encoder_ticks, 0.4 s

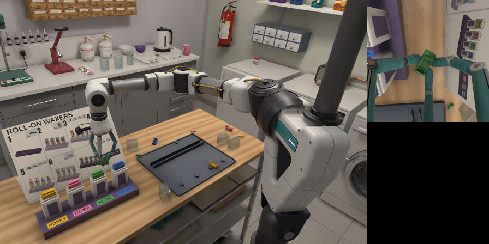R joints 74 58 -75 75 -99 88 -75, 582 -391 107, 1 0 -100, 1 -100 0, 17, tips 0 -20 199, 8 8 198, -10 8 198. Torso joints 435. Base. Camera 395 517 811, -13 -86 -49, -99 11 6
2885,2712,1198,2899,921,3049,1194,17,0,-20,199,8,8,198,-10,8,198,435,0,0,2048

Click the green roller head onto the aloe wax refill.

2942,2699,1216,2919,947,3123,1044,1,0,-9,196,2,1,195,-4,2,195,435,0,0,2048
